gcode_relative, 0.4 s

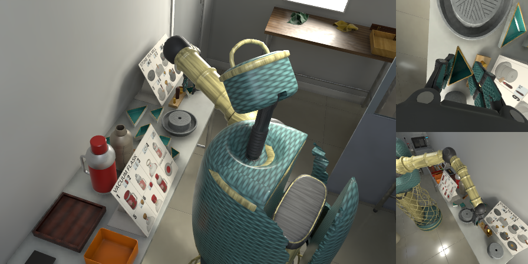R 722 -721 168, 1 0 -100, 97 22 1, 42. Base. Camera -134 685 1388, 35 -64 -69, -83 -55 9

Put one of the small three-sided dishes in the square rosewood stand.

G91 G1 X-6.1 Y104.5 Z88.1 A-0.3 B0.2 C11.7 S34.5
